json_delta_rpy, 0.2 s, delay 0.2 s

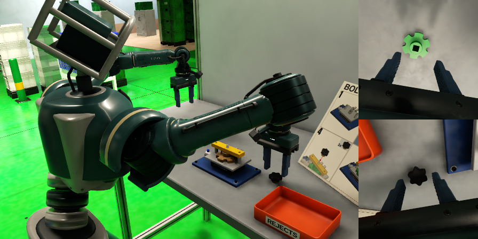R 456 -294 47, 0 0 -100, 0 100 0, 50. L 562 245 112, 0 0 -100, -100 5 0, 62. Base. Camera -275 -760 555, 58 73 -37, 76 -64 -6

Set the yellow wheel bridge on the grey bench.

{"right": {"position": {"x": -0.4, "y": 0.0, "z": 1.2}}}
